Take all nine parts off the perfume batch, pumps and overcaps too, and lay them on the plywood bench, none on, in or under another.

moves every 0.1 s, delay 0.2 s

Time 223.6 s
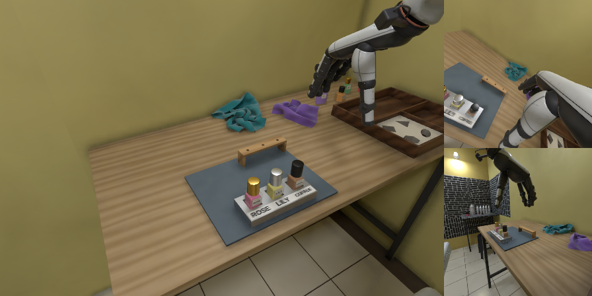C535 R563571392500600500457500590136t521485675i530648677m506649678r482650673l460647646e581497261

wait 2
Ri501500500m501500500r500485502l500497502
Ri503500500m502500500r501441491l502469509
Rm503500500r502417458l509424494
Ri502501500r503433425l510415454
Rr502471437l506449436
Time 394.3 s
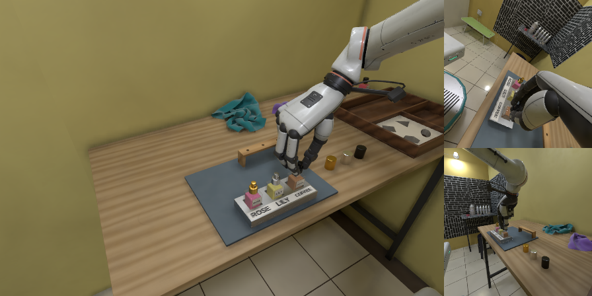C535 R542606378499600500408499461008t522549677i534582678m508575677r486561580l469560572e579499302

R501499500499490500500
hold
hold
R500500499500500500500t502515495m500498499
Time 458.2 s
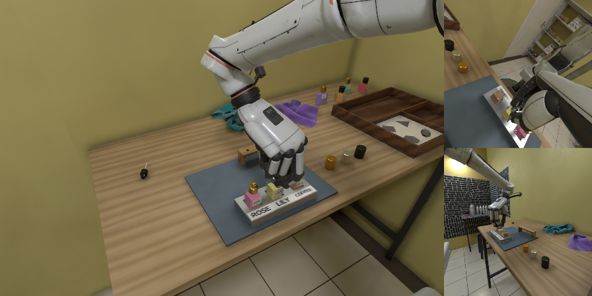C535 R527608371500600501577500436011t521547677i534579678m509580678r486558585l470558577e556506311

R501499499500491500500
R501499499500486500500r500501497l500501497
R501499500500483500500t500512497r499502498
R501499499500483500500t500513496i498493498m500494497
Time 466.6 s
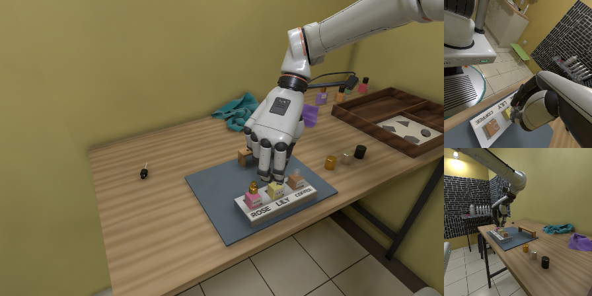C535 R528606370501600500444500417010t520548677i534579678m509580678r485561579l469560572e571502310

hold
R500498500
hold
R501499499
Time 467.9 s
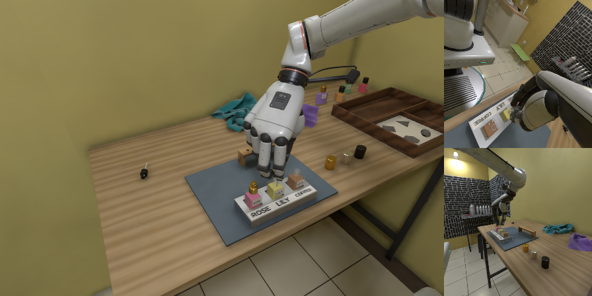C535 R527602370500600500444500417010t520548677i534579678m509580678r485561579l469560572e571502309

R500494499
R500494500
R500493499
R500494499
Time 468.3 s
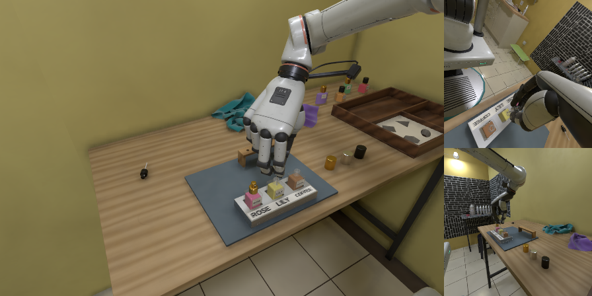C535 R527600370501600500444500417010t520548677i534579678m509580678r485561579l469560572e572501308

R500494499
R501494500
R501494500
R501494499
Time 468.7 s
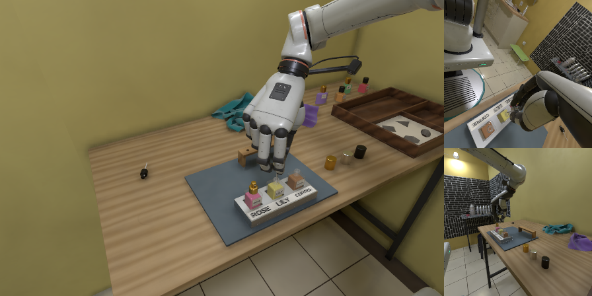C535 R527597370501600500444500417010t520548677i534579678m509580678r485561579l469560572e572501307

R500494499
R500494500
R500494500t502516495
R500494500
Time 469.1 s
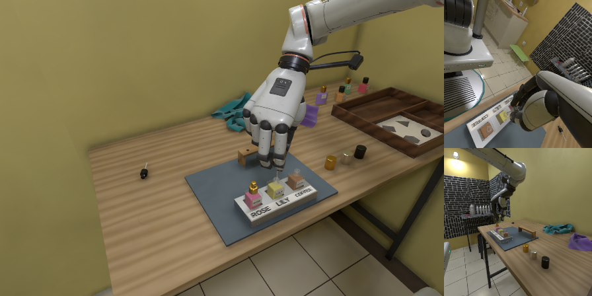C535 R527595370501600500444500417010t520548677i534579678m509580678r485561579l469560572e572501306

R500494500
R500494499
R500494499
R501494499
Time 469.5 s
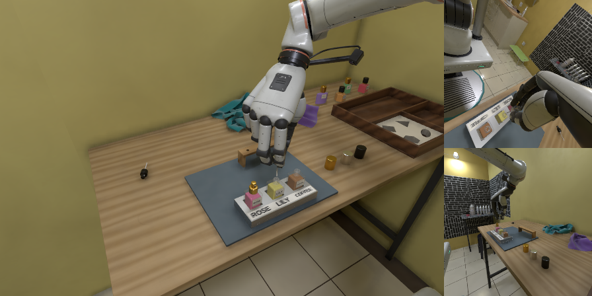C535 R527593371501600500444500417010t521548676i534579678m509580678r485561579l469560572e572501306

R501494499
R500494500
hold
R501499499
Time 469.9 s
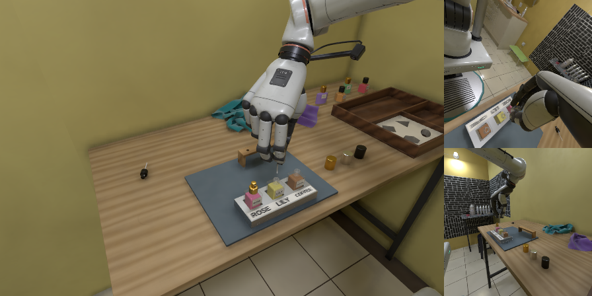C535 R526590370500600500444500417010t521548676i534579678m509580678r485561579l469560572e572501306

hold
hold
R495497500500503500500
R488494500500506500500
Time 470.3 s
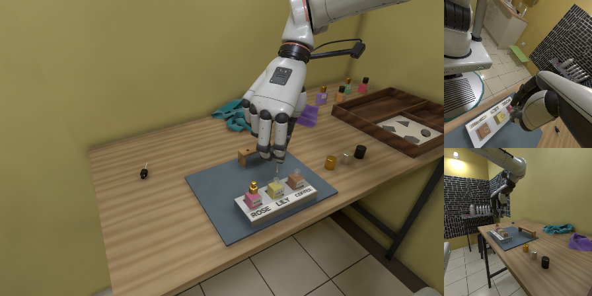C535 R526590370501600500444500417010t521548676i534579678m509580678r485561579l469560572e572501306

R480491501501510500500
R476489502501513501500
R473488502501514501500
R473488502501514501500
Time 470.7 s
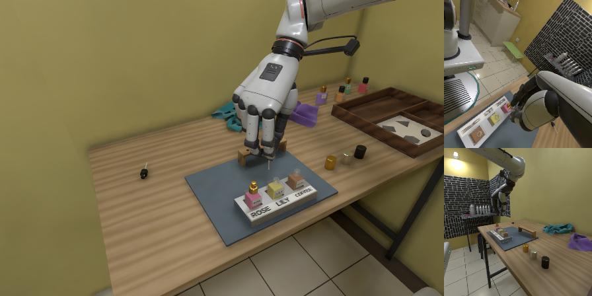C535 R520587371501600500435501424010t521548676i534579678m509580678r485561579l469560572e572500305

R472490502502514502500
R472492502504513503500
R472496500507512504500
R472500498509511505500
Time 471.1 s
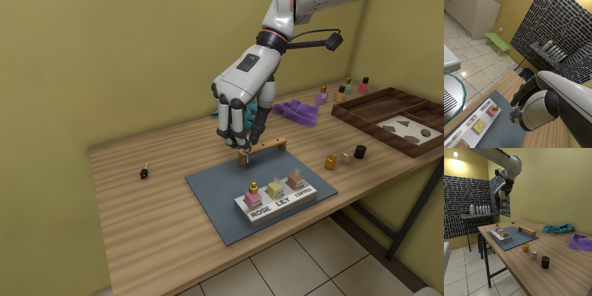C535 R506583373501600501419502442010t521548676i534579678m509580678r485561579l469560572e571500302

R471501497511510506500
R470502497511509506500
R469502498511509505500
R468502499511510506500
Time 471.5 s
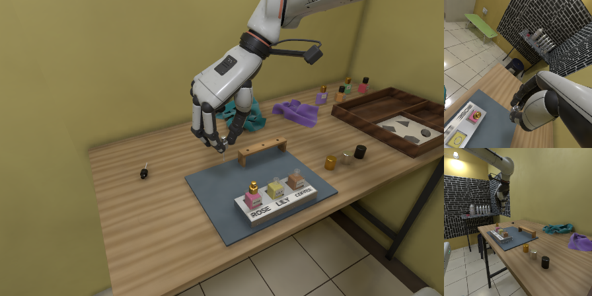C535 R494583373497599513411504454010t521548676i534579678m509580678r485561579l469560572e571498297

R469502498511510506500
R470503498511510506500
R470504499511509506500
R470504499511509505500
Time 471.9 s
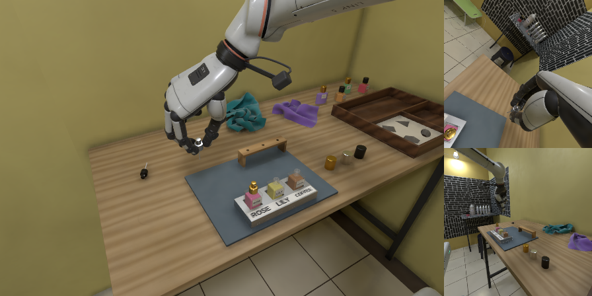C535 R480585374495596528405504469010t521548676i534579678m509580678r485561579l469560572e572497290

R470505499512510505500t500515496
R471507499512509505500
R475510500512508504500
R479513501512507503500
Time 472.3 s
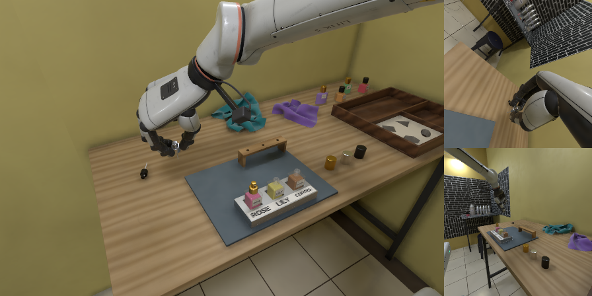C535 R466588375496590543401503484010t521548677i534579678m509580678r485561579l469560572e572497288

R485511501510505502500
R490508500508503502500
R494507500507502501500
R495508500507502500500
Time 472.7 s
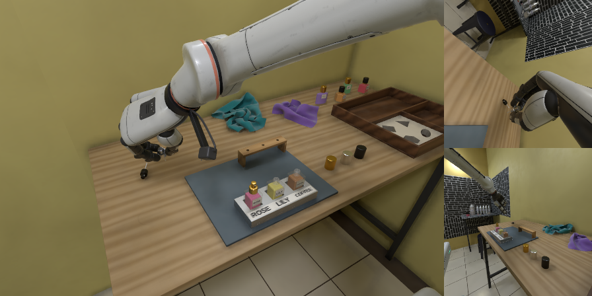C535 R458592377499583555400502494010t521548677i534579678m509580678r485561579l469560572e568497288

R494507500506502501500
R494506500505501501500
R496505500504501501500
hold
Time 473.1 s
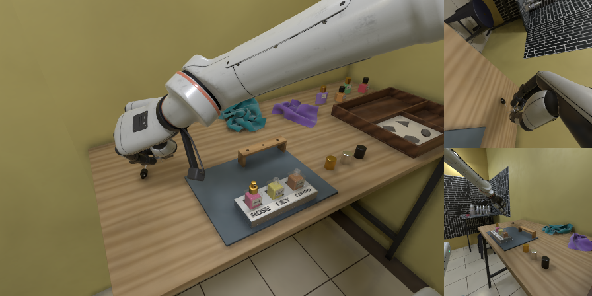C535 R455596378500578562400502498010t521548677i534579678m509580678r485561579l469560572e566498288

R501499500
hold
hold
hold
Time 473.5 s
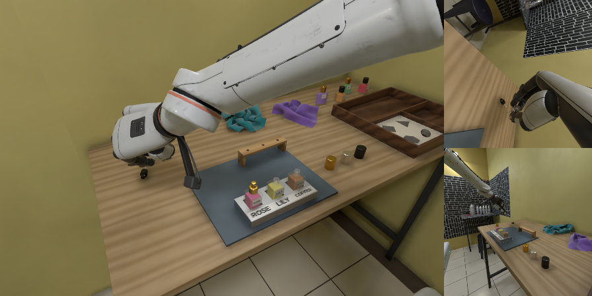C535 R454597378501576564400502499010t521548677i534579678m509580678r485561579l469560572e564498289

hold
Rt500514495i499495498m500492496
R501500500t500511497i499496499m500494497
Rt499509497i499497499
R502501499t499507498m499495498
R502501499i499497499
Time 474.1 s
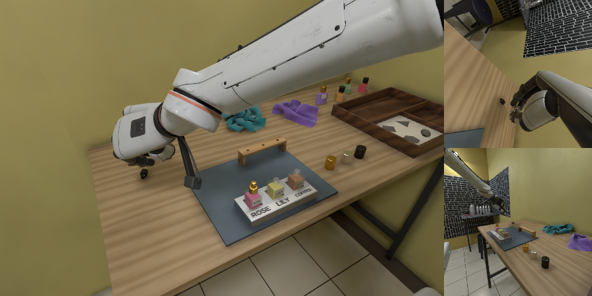C535 R454597378500576564400502499011t521548676i534580678m509580678r485561579l469560572e564498289

R501501499t500506498m500496498
R501501499i500498499r500500501l501499501
R501502499
Rt500506499i500499500r500500502l501499502
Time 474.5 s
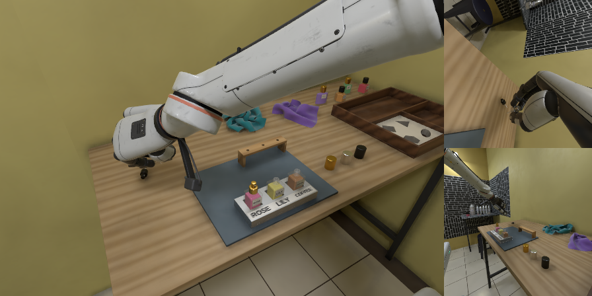C535 R454598378500576564400501499012t520547676i534579678m509580678r485561579l469560572e564498289

R501501500t500505499
R502501500r500500501
R502502500r500499501l501500501
hold
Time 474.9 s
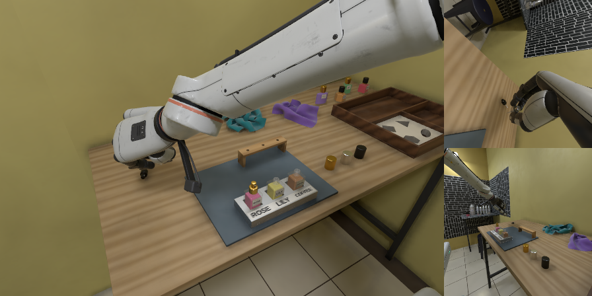C535 R454599378500576564400502499012t521547676i534580678m509580678r486560582l469559574e564498289

R501501499
R501501499l500499501
R501502499i499498499m500497499r500500501
R502502500
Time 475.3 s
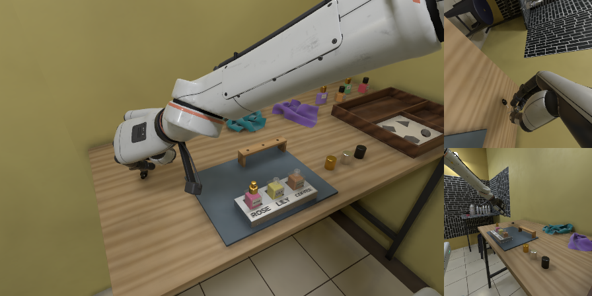C535 R454600378500576564400502499012t521547676i534580678m509580678r486559583l469558575e563498289

R502502500
R501501500
R501501500
R501501500
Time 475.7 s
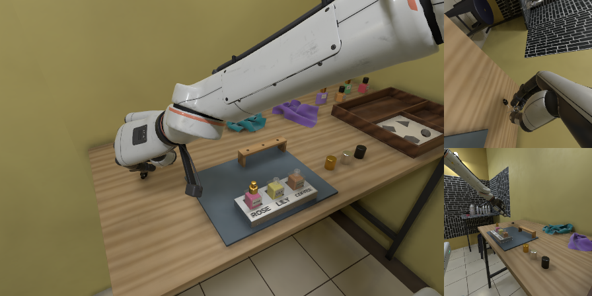C535 R454601378500576564400502499012t521547676i534580678m509581678r486559583l469558576e563498290

R501501499
R501501499
R502501500
R502501500
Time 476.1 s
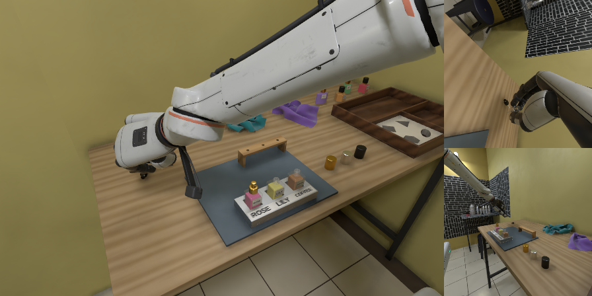C535 R454602378500576564400502499012t521547676i534580678m509581678r486559583l469558576e563498290

R501501500
R501501500
R501501500
R502501500
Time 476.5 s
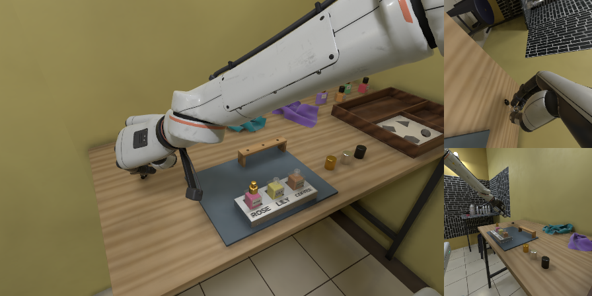C535 R454603378500576564400502499012t521547676i534580678m509581678r486559583l469558576e562498290

R501501500
R501501500
R501501500
R501501500
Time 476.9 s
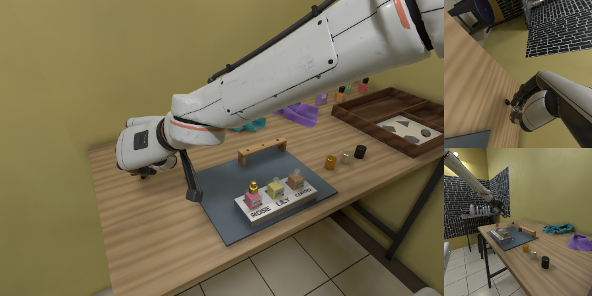C535 R454604378500576564400502499012t521547676i534580678m509581678r486559583l469558576e562499290

R501501500
R501501500
R502501500
R502501500
